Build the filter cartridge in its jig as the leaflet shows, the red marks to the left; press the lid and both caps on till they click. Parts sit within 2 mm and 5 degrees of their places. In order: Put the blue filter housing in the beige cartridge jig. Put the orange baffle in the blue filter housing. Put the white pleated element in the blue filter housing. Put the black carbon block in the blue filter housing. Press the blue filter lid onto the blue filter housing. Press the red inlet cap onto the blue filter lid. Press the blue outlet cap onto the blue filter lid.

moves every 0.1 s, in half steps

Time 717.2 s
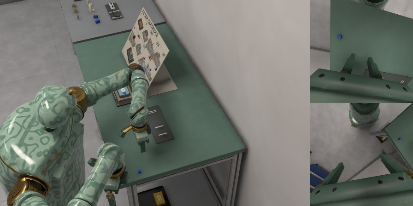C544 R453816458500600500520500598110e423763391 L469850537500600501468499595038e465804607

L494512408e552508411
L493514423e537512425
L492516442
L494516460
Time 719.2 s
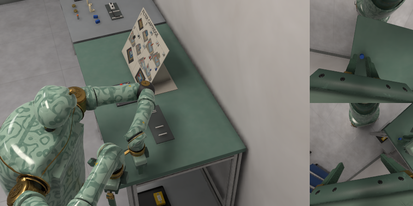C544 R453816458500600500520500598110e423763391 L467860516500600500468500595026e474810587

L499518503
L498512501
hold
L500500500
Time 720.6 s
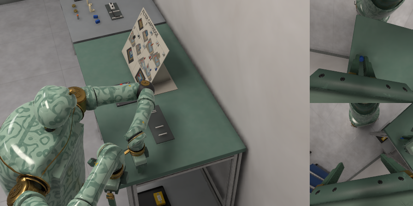C544 R453816458500600500520500598110e423763391 L467859517500600500468500595013e474810588

L509458550e483472547
L513464574e470474572
L513470590e456480587
L510476600e443484591
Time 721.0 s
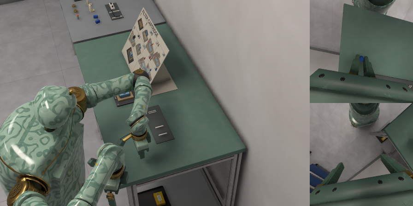C544 R453816458500600500520500598110e423763391 L470851532500600499468501595013e467805603

L506480601e433488588
L502484602
L499488605
L497492604
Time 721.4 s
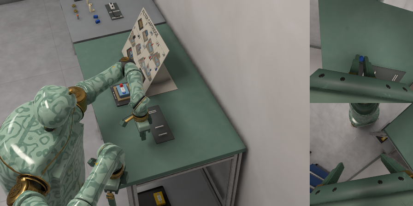C544 R453816458500600500520500598110e423763391 L470847554500600499468501595013e450802623

L492492603
L489494604
L484494603
L482496604
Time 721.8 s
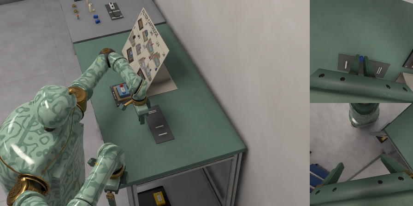C544 R453816458500600500520500598110e423763391 L468846576500600499468501595013e427798636

L480498603
L477498601
L473498601e400488510
L469500602e404494503
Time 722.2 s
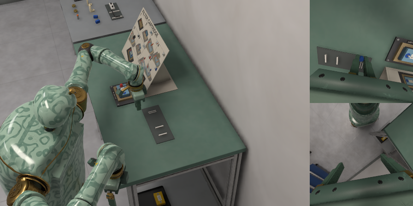C544 R453816458500600500520500598110e423763391 L462846599500600499468501595013e404794640

L466502599e413496496
L463502595e418500492
L462504592e426504490
L460506586e438508488
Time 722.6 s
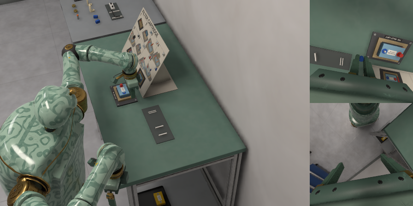C544 R453816458500600500520500598110e423763391 L454846620500600499468501595013e385794638

L463506570e455512489
L469506556
L478506538
L484506524
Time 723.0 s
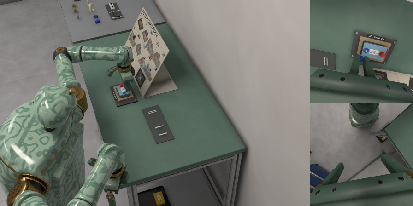C544 R453816458500600500520500598110e423763391 L448848632500600499468501595013e376796636

L490506514
L495504506
L499502503
L500500500
